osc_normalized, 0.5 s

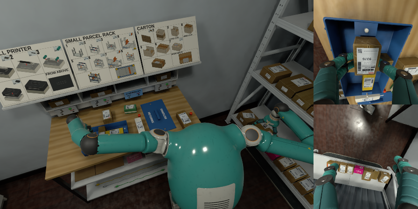R 199 -520 71, 0 0 -100, 87 50 0, 126, tips 0 -75 146, 12 74 147, -12 74 147. L 290 669 97, 13 -14 -98, 98 14 11, 43, tips 0 30 145, 12 -30 146, -12 -30 146. Base. Camera -365 265 1084, 67 -5 -74, -11 -99 -3

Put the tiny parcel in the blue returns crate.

[0.000, 0.000, 0.000, 0.000, 0.000, 0.000, -1.00, 0.000, 0.000, 0.000, 0.000, 0.000, 0.000, 0.000, 0.000, 0.000, -0.005, 0.003, -0.079, 0.000, 0.000, 0.000, 0.55, 0.000, 0.000, 0.000, 0.000, 0.000, 0.000, 0.000, 0.000, 0.000, 0.000, 0.000, 0.000]
